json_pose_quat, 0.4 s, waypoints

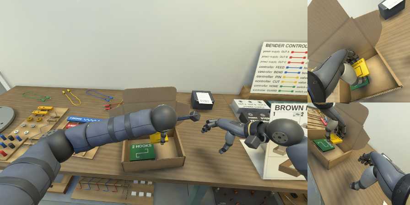R 480 -237 1007, 9 28 -96, 87 45 21, 80, tips 15 -1 124, 21 94 126, 4 94 125, -12 94 121, -28 94 107. L 516 -34 996, -1 -1 -100, -99 -15 1, 55, tips 14 -12 124, 21 -81 125, 4 -82 125, -13 -83 122, -27 -79 110. Base. Camera 137 -1 1457, 79 -1 -61, -1 -100 0
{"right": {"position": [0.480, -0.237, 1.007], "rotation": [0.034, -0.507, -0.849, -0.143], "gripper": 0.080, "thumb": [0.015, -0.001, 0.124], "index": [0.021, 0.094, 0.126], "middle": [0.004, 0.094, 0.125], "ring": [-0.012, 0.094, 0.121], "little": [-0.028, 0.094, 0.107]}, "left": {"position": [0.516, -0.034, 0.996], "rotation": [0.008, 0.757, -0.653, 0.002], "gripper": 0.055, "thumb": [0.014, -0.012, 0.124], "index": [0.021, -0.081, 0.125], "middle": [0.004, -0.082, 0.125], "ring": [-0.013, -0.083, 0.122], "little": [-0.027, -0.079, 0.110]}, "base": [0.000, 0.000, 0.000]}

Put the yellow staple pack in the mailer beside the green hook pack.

{"right": {"rotation": [0.035, -0.507, -0.849, -0.143], "index": [0.021, 0.095, 0.126], "ring": [-0.013, 0.094, 0.121], "little": [-0.028, 0.096, 0.107]}, "left": {"position": [0.518, -0.062, 0.998], "rotation": [-0.002, 0.766, -0.643, 0.001], "gripper": 0.041, "thumb": [0.015, -0.029, 0.122], "index": [0.021, -0.072, 0.124], "middle": [0.004, -0.076, 0.124], "ring": [-0.012, -0.081, 0.121]}}
